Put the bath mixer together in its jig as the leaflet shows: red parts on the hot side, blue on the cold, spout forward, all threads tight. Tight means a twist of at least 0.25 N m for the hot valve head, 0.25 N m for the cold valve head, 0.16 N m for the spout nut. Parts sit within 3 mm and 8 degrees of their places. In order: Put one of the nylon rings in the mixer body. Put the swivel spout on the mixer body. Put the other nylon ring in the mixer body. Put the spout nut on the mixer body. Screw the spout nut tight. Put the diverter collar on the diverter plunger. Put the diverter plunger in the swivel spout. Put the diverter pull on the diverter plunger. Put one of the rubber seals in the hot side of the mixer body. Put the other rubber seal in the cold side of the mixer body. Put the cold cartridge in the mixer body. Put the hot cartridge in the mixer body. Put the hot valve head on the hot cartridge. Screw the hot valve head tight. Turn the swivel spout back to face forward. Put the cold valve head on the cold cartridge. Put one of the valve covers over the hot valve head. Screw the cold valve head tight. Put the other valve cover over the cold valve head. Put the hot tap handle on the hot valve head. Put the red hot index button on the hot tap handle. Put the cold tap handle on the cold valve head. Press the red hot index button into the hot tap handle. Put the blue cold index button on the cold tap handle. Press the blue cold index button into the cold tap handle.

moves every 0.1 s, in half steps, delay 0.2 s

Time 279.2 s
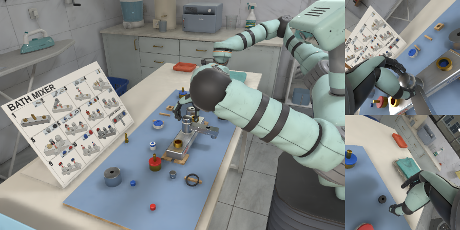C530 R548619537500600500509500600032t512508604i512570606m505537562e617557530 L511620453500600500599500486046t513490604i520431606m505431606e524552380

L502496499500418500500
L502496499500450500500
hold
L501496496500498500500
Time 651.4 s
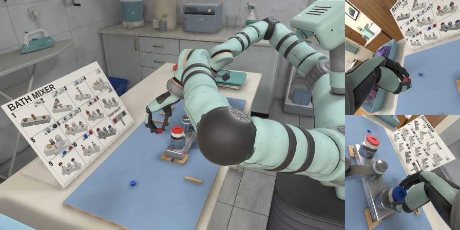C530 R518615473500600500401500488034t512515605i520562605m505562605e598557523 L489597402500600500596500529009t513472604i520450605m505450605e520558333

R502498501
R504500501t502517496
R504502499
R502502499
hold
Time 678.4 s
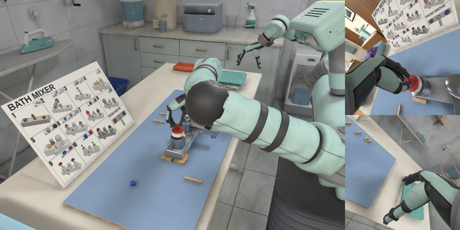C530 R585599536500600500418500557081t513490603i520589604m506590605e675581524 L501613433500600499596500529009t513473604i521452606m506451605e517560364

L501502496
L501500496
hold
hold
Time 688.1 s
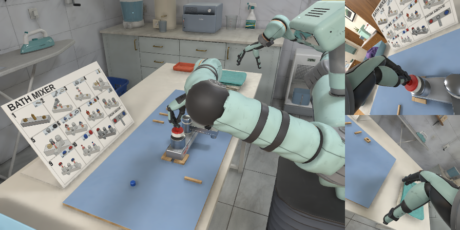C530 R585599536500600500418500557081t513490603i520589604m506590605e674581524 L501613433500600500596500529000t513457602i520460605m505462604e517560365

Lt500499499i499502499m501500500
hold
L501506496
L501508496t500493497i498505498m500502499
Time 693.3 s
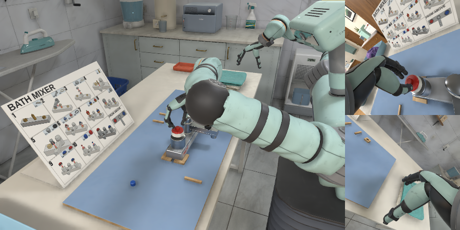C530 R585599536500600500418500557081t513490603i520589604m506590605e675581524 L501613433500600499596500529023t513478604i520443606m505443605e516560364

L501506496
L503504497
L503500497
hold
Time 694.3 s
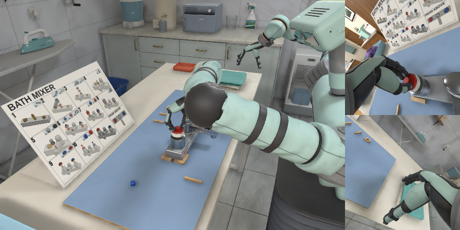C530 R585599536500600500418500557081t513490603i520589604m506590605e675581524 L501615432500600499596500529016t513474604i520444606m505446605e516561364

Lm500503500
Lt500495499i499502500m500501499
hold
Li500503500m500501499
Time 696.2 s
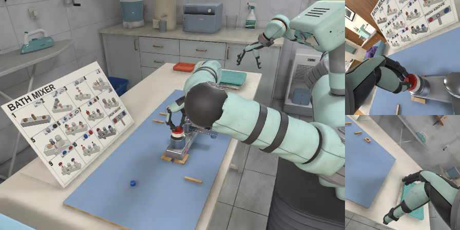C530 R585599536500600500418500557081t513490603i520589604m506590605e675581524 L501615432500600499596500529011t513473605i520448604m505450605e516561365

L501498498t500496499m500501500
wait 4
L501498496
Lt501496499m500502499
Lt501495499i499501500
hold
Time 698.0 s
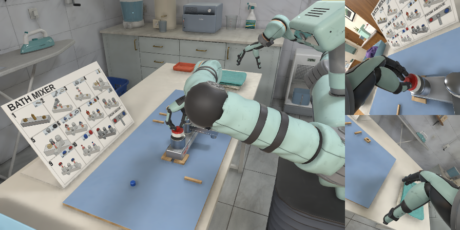C530 R585599536500600500418500557081t513490603i520589604m506590605e675581524 L501614432500600499596500529014t513474605i520447605m505448605e516560364

Lt500504500m500495500
hold
hold
hold
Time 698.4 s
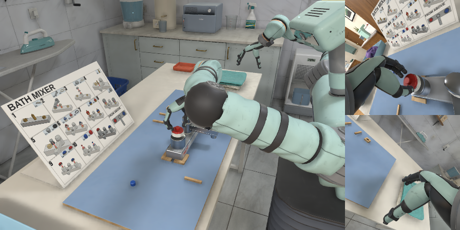C530 R585599536500600500418500557081t513490603i520589604m506590605e675581524 L501614432500600499596500529032t513483604i520439605m505438605e516560364

hold
hold
L501494496
L501492496
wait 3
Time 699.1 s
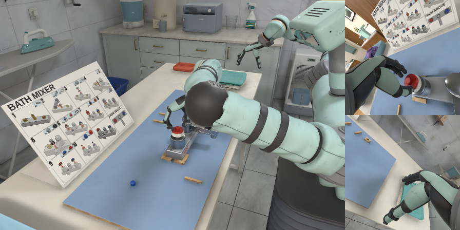C530 R585599536500600500418500557081t513490603i520589604m506590605e675581524 L501614432500600499596500529032t513483604i520439605m505438605e516560364

L491484489
L480472477
L468480466
L461494457
L456506450
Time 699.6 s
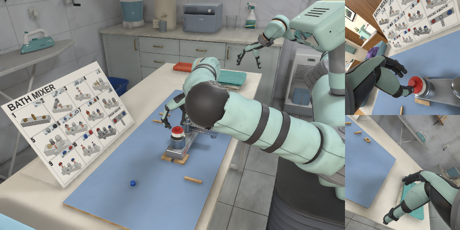C530 R585599536500600500418500557081t513490603i520589604m506590605e675581524 L499611430500600499596500529032t513483604i520439605m505438605e516559361

L454514445e490536449
L450516444
L450518444
L454522445
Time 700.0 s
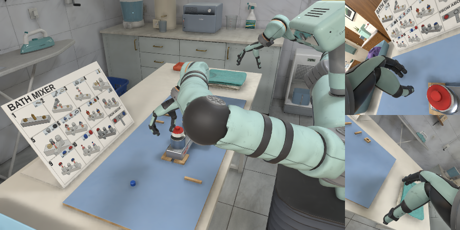C530 R585599536500600500418500557081t513490603i520589604m506590605e674581524 L489612420501600500596500529032t513483604i520439605m505438605e515564351

L458528446
L458536446
L457540448
L460540453
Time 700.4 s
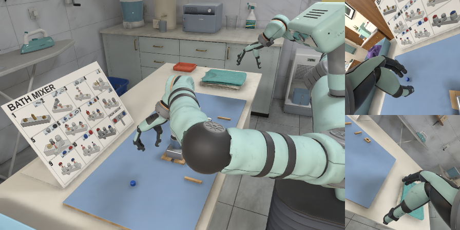C530 R585599536500600500418500557081t513490603i520589604m506590605e674582524 L479618408501600500596500529032t513483604i520439605m505438605e514571340

L466540459
L476538468
L485534479
L491532489
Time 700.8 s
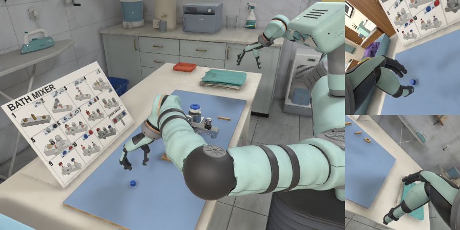C530 R585599536500600500418500557081t513490603i520589604m506590605e674581524 L469628398501600499596500529032t513483604i520439605m505438605e515577332

L493530494
L497516497
hold
hold
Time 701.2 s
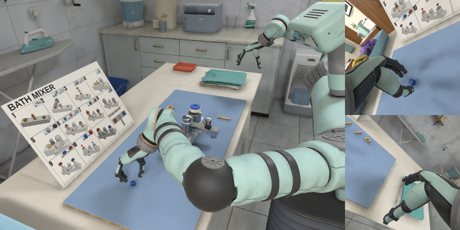C530 R585599536500600500418500557081t513490603i520589604m506590605e674581524 L466636395501600499596500529032t513483604i520439605m505438605e515582331

hold
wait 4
L502502499t500496500i500503500m500504500
L502506499
L501508498i500503500m500504500
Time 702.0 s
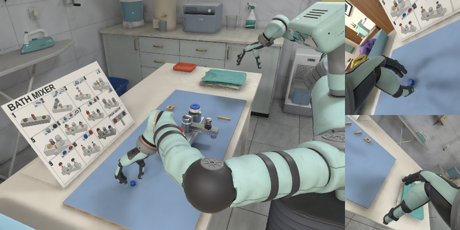C530 R585599536500600500418500557081t513490603i520589604m506590605e674581524 L466636395500600499596500529032t513483604i520439605m505438605e515582331

L501508498t500497500i500500501m500501500
L502508499t500494499i499501500m500502500
L502508499t500501500i500499500m500500501
Lt500497500i500502500m500502500
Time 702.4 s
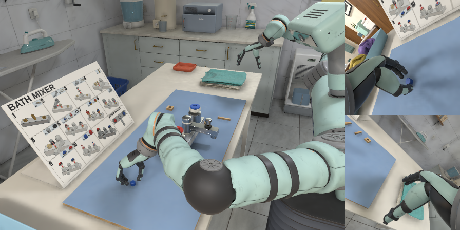C530 R585599536500600500418500557081t513490603i520589604m506590605e674581524 L466638395500600499596500529024t513479604i520441605m505442605e514583331

Lt500502500m501500500
Lt500499500m500503500
Lt500497500i500505500m500505500
Li500505500
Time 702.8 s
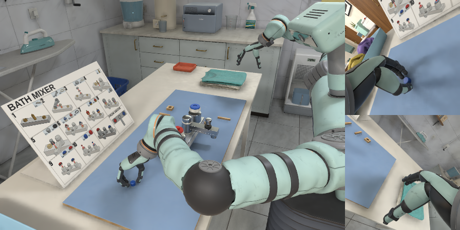C530 R585599536500600500418500557081t513490603i520589604m506590605e674581524 L466640395500600499596500529021t513476604i520442605m506443605e514584331

Lt500497500i500505500m500505500
Lt500497500i500505500m500505500
Lt500497500i500505500m500505500
Lt500501500i500505500m500500499
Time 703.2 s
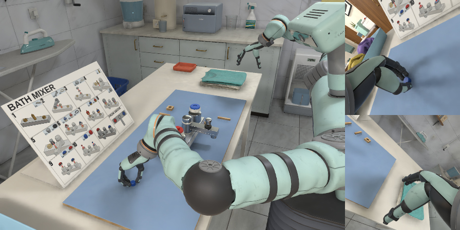C530 R585599536500600500418500557081t513490603i520589604m506590605e674581524 L466640395500600499596500529013t513474604i520448605m506448605e514584331

Lt500498500i500501500m500502499
Lt500493498i499502499m500504498
Lt500494498i499500499m500503499
Lt500494498i499502499m500503499
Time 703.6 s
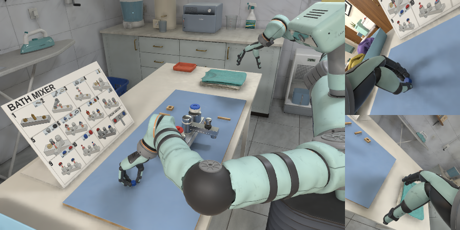C530 R585599536500600500418500557081t513490603i520589604m506590605e674581524 L466640395500600499596500529011t513475605i521451606m506450605e514584331

Lt500495499
hold
hold
hold
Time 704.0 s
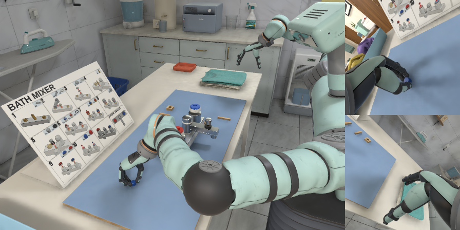C530 R585599536500600500418500557081t513490603i520589604m506590605e674581524 L466640395500600499596500529010t513474604i520450605m506451605e514584331

Li500503499
Lt500494498
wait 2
L501492496
L501484496
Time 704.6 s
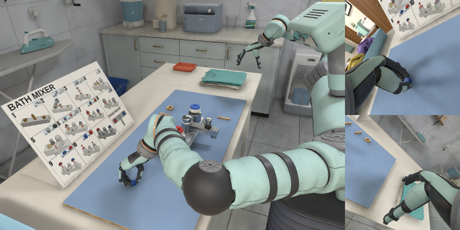C530 R585599536500600500418500557081t513490603i520589604m506590605e674581524 L466640395500600499596500529010t513473604i520451605m506451605e514584331

L502480499
L502482501
L502488499
hold
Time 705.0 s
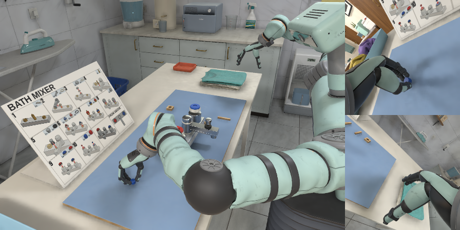C530 R585599536500600500418500557081t513490603i520589604m506590605e674581524 L466637395500600500596500529010t513473604i520451605m506451605e515583330

hold
hold
L511472512
L522446523
L526438526
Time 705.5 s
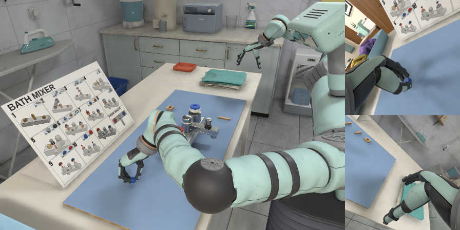C530 R585599536500600500418500557081t513490603i520589604m506590605e674581524 L467636395500600499596500529010t513473604i520451605m506451605e515581331

L526440526
L527442529
L528444531t501494499
L535444537
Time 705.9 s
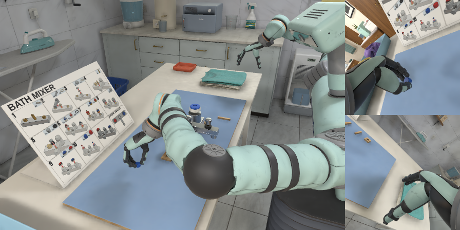C530 R585599536500600500418500557081t513490603i520589604m506590605e674581524 L472623401500600500596500529010t513473604i520451605m506451605e514574335

L541446543
L545452553t501495499m499503499
L546458557
L543462559
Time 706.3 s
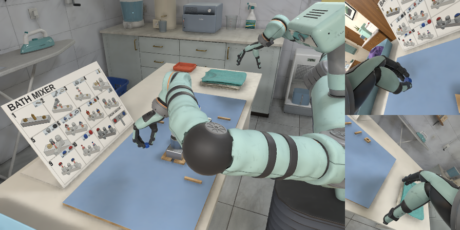C530 R585599536500600500418500557081t513490603i520589604m506590605e674581524 L479612409500600500596500529010t513473604i520451605m506451605e515568341

L543466559
L543476561500504500500
L542486562500506500500t501494498
L543492567502506501500t500493498i499503499
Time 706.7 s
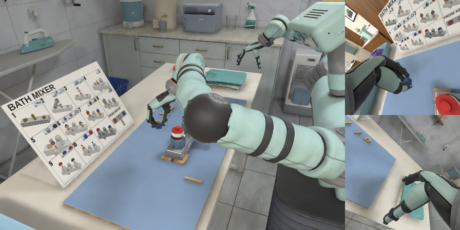C530 R585599536500600500418500557081t513490603i520589604m506590605e674581524 L489604425500600499596500529010t514473605i520451605m505451605e516559357

L545496567502508501500m500503499e507502569
L545498565500508500500
L546498564502508501500
L544500563502508501500
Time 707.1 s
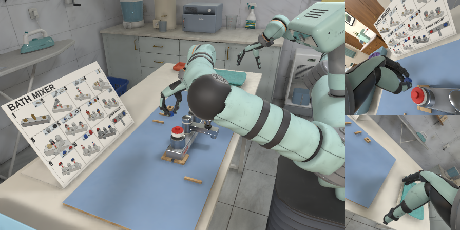C530 R585599536500600500418500557081t513490603i520589604m506590605e675580524 L499603440500600499597500524009t513473604i520451605m505451605e519557372

L542496562500508500500
L541498560500508500500
L539502557502508501500e518516558
Re497502503 L536508554
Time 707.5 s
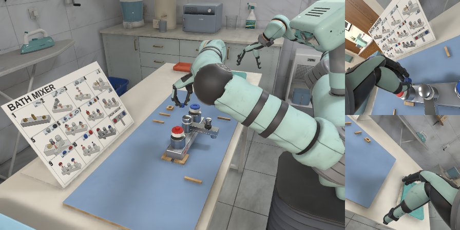C530 R585599536500600500418500557081t513490603i520589604m506590605e675581524 L507603453500600498598500519009t513473604i520451605m505451605e523556382

L531512549502504501500
L529518542502506501500
L525518535502506501500
L517518526
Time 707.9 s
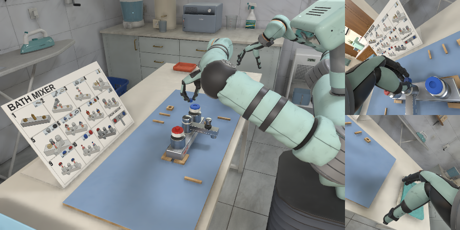C530 R585599536500600500418500557081t513490603i520589604m506590605e674581524 L515605466500600498599500514009t513473604i520451605m505451605e528559394

L514518517
L510518509
L505514504t500495499m500502500
L502508499
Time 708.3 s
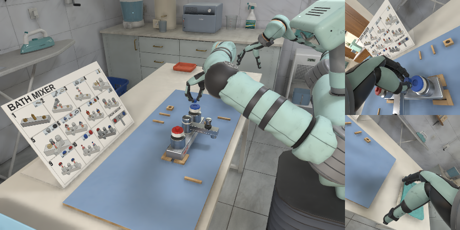C530 R585599536500600500418500557081t513490603i520589604m506590605e674581524 L519610473500600499599500512009t513473604i520451605m505451605e530563401

Lm500502499
hold
hold
hold
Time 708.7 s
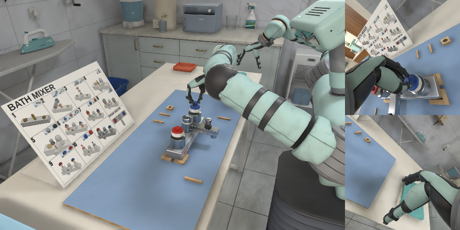C530 R585599536500600500418500557081t513490603i520589604m506590605e674581524 L520613474500600499599500512010t513473605i520451605m505451606e530564402

L501498498
L501502498
L501502498
L501502498
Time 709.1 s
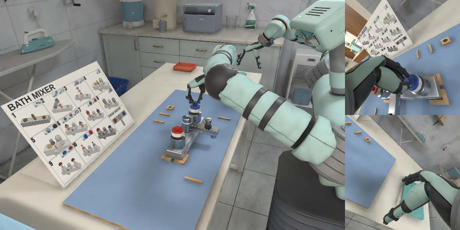C530 R585599536500600500418500557081t513490603i520589604m506590605e674581524 L520613474500600499599500512010t513473605i520451605m505451606e530564402

hold
hold
hold
hold
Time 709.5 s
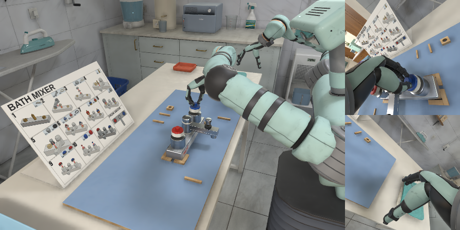C530 R585599536500600500418500557081t513490603i520589604m506590605e674581524 L519614474500600499599500512010t513473605i520451605m505451606e530565402

hold
hold
L500496494
hold
L501498496
Lt499495498i499502499
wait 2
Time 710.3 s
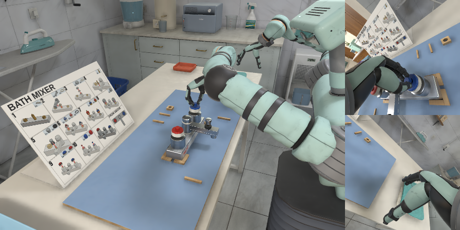C530 R585599536500600500418500557081t513490603i520589604m506590605e674581524 L519614473500600499599500512010t513473605i520451605m505451606e530565401

L501498496
L501500496
L502500499
L502500499
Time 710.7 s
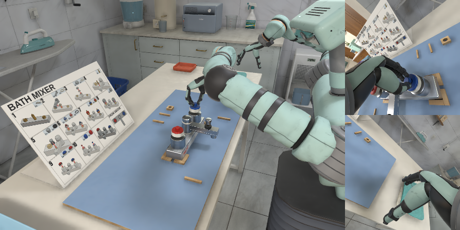C530 R585599536500600500418500557081t513490603i520589604m506590605e674581524 L519614473500600499599500512010t512473604i520450605m505451606e530565401

hold
hold
L501498496
hold
L501500496
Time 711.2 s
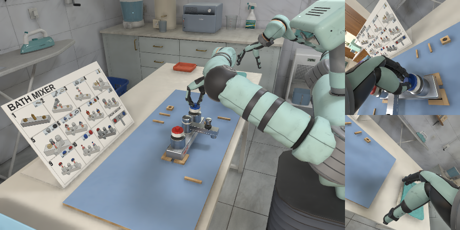C530 R585599536500600500418500557081t513490603i520589604m506590605e674581524 L519615474500600499599500512010t512473604i520450605m505451606e530565402

hold
L501500498
Lt500494499i500503500m500503499
hold
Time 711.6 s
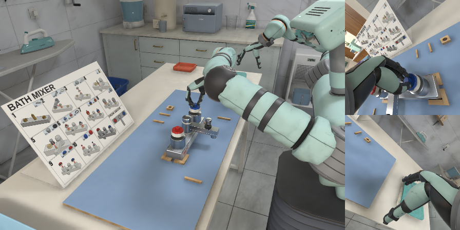C530 R585599536500600500418500557081t513490603i520589604m506590605e674581524 L519615474500600499599501512010t512473604i520450605m505451606e530565402

Lt501493498
Lt501495499
Lt500498500i500501500m500501500
Lt500501500i500499500m500499500
Lt500501500i500498500m500498500
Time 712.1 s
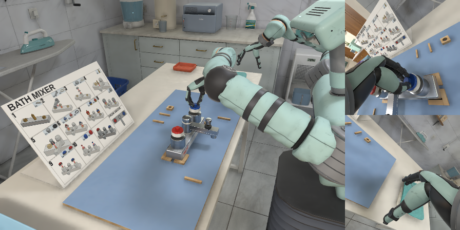C530 R585599536500600500418500557081t513490603i520589604m506590605e674581524 L519615474500600499599500512009t512473604i520451606m505451605e530565402

Lt500502500i500497500m500498500
Lt500502500i500496500m500497500
Lt500504500i500495500m500496500
Lt500504500
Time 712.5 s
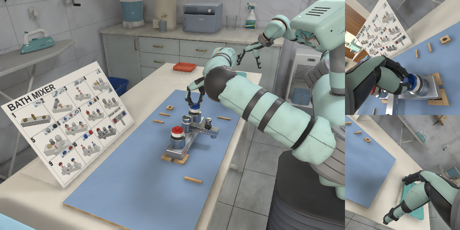C530 R585599536500600500418500557081t513490603i520589604m506590605e674581524 L519615474500600499599500512012t512475604i520450606m505449605e530565402

Lt500504500i500496500m500498500
hold
Lt500499500
Lt500498500
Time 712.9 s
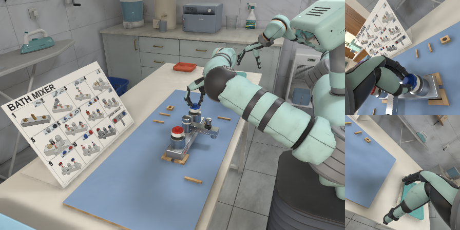C530 R585599536500600500418500557081t513490603i520589604m506590605e674581524 L519615474500600499599500512019t512478604i520446605m505446605e530565402

hold
Lt500498500
L501496496t500499500
L501490496
L501484496i500501501
L501480496i499500500m500498500
L501480498i500501500
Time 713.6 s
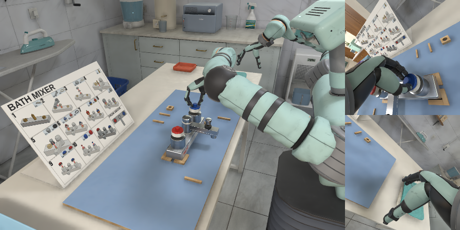C530 R585599536500600500418500557081t513490603i520589604m506590605e674581524 L519614474500600499599500512019t512477604i520444605m505446605e530565401

Lm500499500
hold
Lt500498500i500504500m500503500
Lt500496500i500506500m500505500
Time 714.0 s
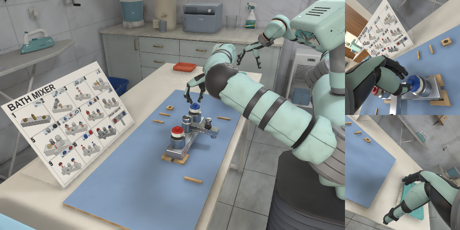C530 R585599536500600500418500557081t513490603i520589604m506590605e674581524 L519612474500600499599500512019t512477604i520445606m505444605e531563401

Lt500496500i500506500m500505500
Lt500496500i500506500m500505500
Lt500496500i500506500m500505500
Lt500496500i500507499m500505500
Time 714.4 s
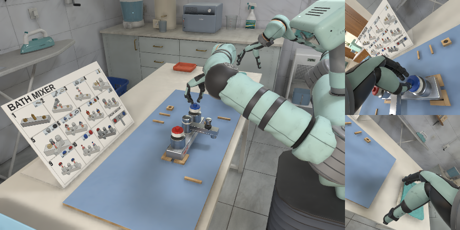C530 R585599536500600500418500557081t513490603i520589604m506590605e674581524 L519612474500600499599500512012t512473604i520450606m505448605e531563401

Lt500496500m500505500
Lt500496500m500505500
Lt500496500i500501500
Lt500496500
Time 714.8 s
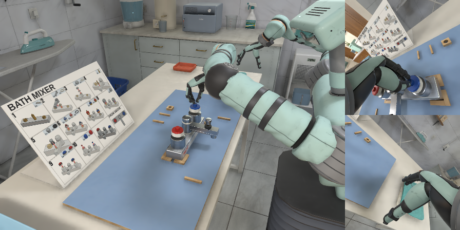C530 R585599536500600500418500557081t513490603i520589604m506590605e674581524 L519612474500600499599500512001t512469604i520457605m505454606e531563401

Lt500497499i499501500m500502499
Lt501489496i498506498m499506497
Lt503480491i497511496m499511494
L501500496t503475487i496513494m499512492
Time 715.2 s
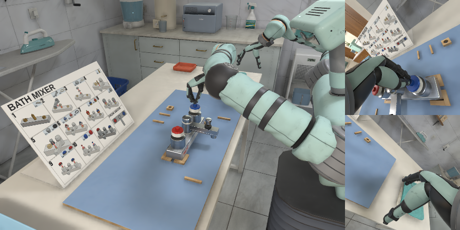C530 R585599536500600500418500557081t513490603i520589604m506590605e674581524 L519612474500600499599500512000t513465604i520458605m505458605e531563401

L503502497
Lt502483492i496509496m500507496
L501498498t502484491i496508496
Lt502486493i496507497m500506497
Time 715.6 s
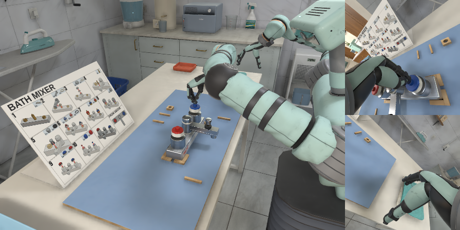C530 R585599536500600500418500557081t513490603i520589604m506590605e674581524 L519612474500600499599500512000t513459602i521461604m504462603e531564401

Lt501489495i497506497m500504498
Lt503481490i496511495m500508495
L501500496
L501502496t502489494i497506497m500504497
L501504496t501490496i498505498m500504498
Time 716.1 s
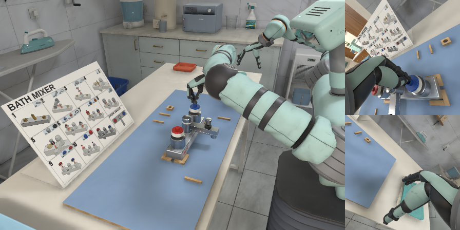C530 R585599536500600500418500557081t513490603i520589604m506590605e674581524 L519613474500600499599500512000t513459602i520461605m504462603e531564402

L501504496t502488494i497507497m500505497
L501504496t502485492i497509496m499506496
Lt501490495i497506497m499504498
Lt499496499i498503499m499501500
